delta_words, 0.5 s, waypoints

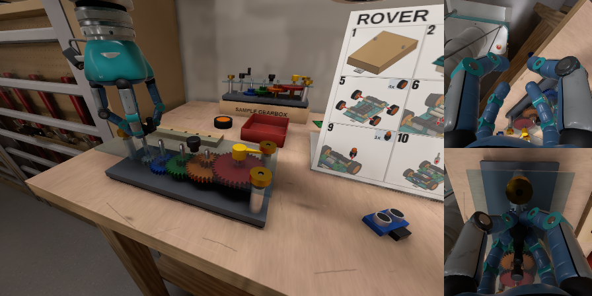R -145 113 253, 1 100 -2, 90 0 43, 11, tips 0 -9 122, 11 0 122, 0 15 122, -14 0 122. L -263 22 95, 0 100 0, -86 0 52, 31, tips 0 22 123, 22 0 123, 0 -22 123, -22 0 123. Base. Head -6 31. Camera 200, 0 52 86, 100 0 0

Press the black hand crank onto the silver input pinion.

R down 5 close 11t499516490i481508488m496465471r533509475 L right 0 open 1t500500500i500500500m500499500r500500500 B500500500
